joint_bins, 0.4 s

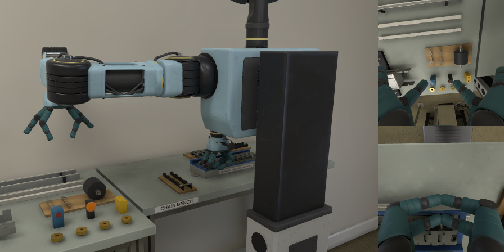R joints 64 33 -97 123 60 -85 2, 299 -59 28, 0 0 -100, 0 100 0, 0, tips 19 -5 108, 19 5 108, -19 5 108, -19 -5 108. L joints 89 96 -82 108 -88 97 -83, 370 475 222, 0 0 -100, -11 -99 0, 112, tips 19 92 115, 19 -92 115, -19 -32 131, -19 31 132. Torso joints 765. Base. Camera -739 708 483, 83 -51 -22, -52 -85 1

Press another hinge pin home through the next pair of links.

129 128 129 124 130 129 124 0 128 128 128 128 128 128 128 128 128 128 128 128 128 128 128 128 128 128 128 255 128 128 128 128 128 128 128 128 128 128 128 128 128 128 128 128
